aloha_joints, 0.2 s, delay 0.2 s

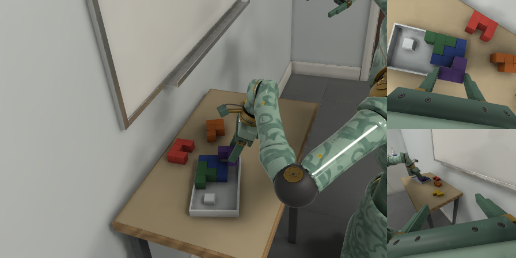R joints 2 51 55 122 -89 93 -78, 428 -377 1017, 60 75 -28, 80 -55 26, 110. L joints 74 58 -58 128 96 -121 -61, 520 281 828, 39 13 -91, 32 -95 0, 58. Torso joints 174. Base. Camera 147 1124 1600, 41 -69 -59, -90 -43 -11
[1.291, 1.018, -1.020, 2.232, 1.670, -2.116, -1.059, 0.53, 0.035, 0.896, 0.955, 2.130, -1.550, 1.625, -1.361, 1.00, 0.174, 0.000, 0.000, 0.000]

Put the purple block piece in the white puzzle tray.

[1.266, 1.019, -1.017, 2.229, 1.637, -2.088, -1.077, 0.44, 0.035, 0.896, 0.955, 2.130, -1.550, 1.625, -1.361, 1.00, 0.174, 0.000, 0.000, 0.000]
